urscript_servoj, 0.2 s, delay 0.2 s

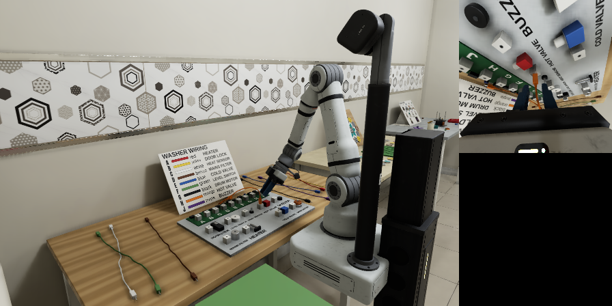R joints 19 14 141 67 40 -138, 432 14 910, 29 52 -80, -87 49 0, 26. Torso joints 455. Base. Camera -384 958 1415, 72 -65 -25, -68 -73 -3
servoj([0.3249, 0.2362, 2.4598, 1.1777, 0.6942, -2.4128])
rq_move(195)
set_torso([0.455])
set_base([0.000, 0.000, 0.0000])

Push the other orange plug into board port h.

servoj([0.1540, 0.1666, 2.2734, 0.5995, 0.6996, -1.7940])
set_base([0.000, 0.000, -0.0003])
